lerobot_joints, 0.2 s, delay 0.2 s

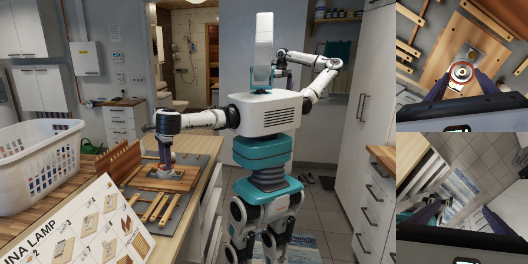R joints -7 122 33 104 -53 102 -150, 350 -369 319, 0 0 -100, 0 -100 0, 128. L joints 69 122 -73 136 -83 82 -73, 207 456 91, 0 0 -100, 100 4 0, 79. Torso joints 409. Base. Camera -895 761 647, 86 -38 -33, -42 -91 -3
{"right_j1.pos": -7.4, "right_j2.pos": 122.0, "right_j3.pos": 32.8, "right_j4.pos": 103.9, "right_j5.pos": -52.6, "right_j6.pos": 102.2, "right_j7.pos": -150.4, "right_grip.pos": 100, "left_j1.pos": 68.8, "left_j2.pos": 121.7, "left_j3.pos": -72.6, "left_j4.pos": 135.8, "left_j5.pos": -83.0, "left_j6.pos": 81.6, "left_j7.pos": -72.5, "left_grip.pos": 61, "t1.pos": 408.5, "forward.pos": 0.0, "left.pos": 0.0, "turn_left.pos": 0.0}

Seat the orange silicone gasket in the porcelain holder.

{"right_j1.pos": -7.4, "right_j2.pos": 121.9, "right_j3.pos": 32.7, "right_j4.pos": 103.9, "right_j5.pos": -52.6, "right_j6.pos": 102.2, "right_j7.pos": -150.5, "right_grip.pos": 100, "left_j1.pos": 71.2, "left_j2.pos": 122.6, "left_j3.pos": -76.2, "left_j4.pos": 131.2, "left_j5.pos": -78.2, "left_j6.pos": 80.5, "left_j7.pos": -79.3, "left_grip.pos": 57, "t1.pos": 408.6, "forward.pos": -0.3, "left.pos": 0.0, "turn_left.pos": 0.0}
